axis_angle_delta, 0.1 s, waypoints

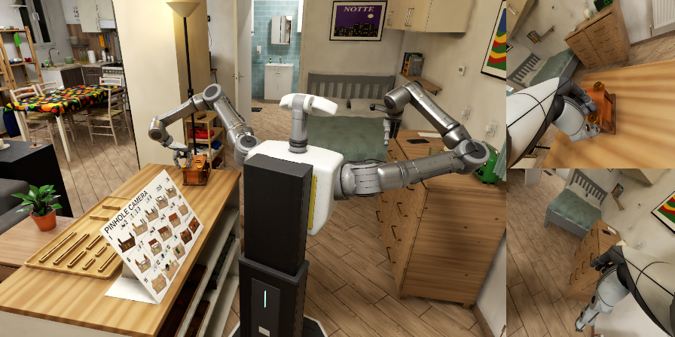R 546 -237 327, 0 0 -100, 100 0 0, 104, tips 9 -10 133, 25 112 135, 7 113 135, -11 113 131. L 206 690 118, 0 0 -100, -86 50 0, 27, tips 15 -29 134, 25 -72 135, 7 -73 135, -11 -43 71. Base. Camera -930 -368 808, 79 44 -42, 49 -87 0

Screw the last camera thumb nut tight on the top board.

right position: 0.0 -0.1 0.0; rotation: 0.77 -0.64 -0.05 0.1
left position: 0.1 -0.2 0.0; rotation: 0.00 0.00 1.00 17.7; gripper: 2.7; thumb: 0.0 0.0 0.0; index: 0.0 0.0 0.0; middle: 0.0 0.0 0.0; ring: 0.0 0.0 0.0
base: 0.0 0.0 0.0
